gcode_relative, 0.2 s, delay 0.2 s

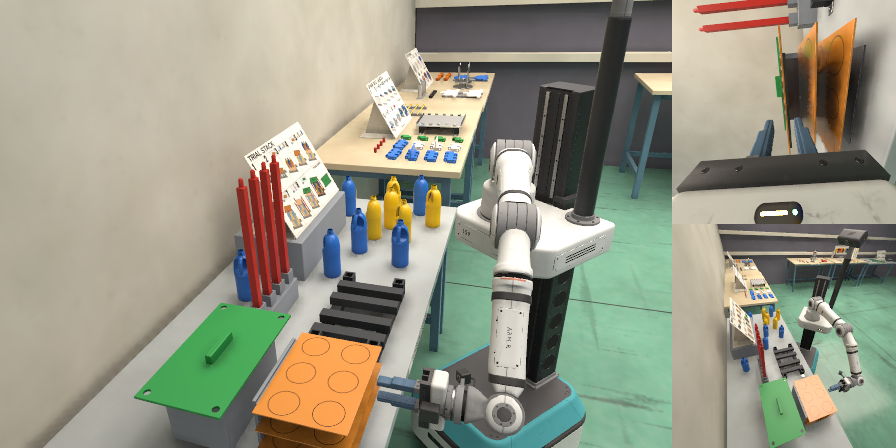R 710 284 146, 64 -77 0, 0 0 -100, 28. Base. Camera 1151 887 868, -45 -78 -43, -85 52 -5

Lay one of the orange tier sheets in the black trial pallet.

G91 G1 X2.7 Y-2.7 Z-1.0
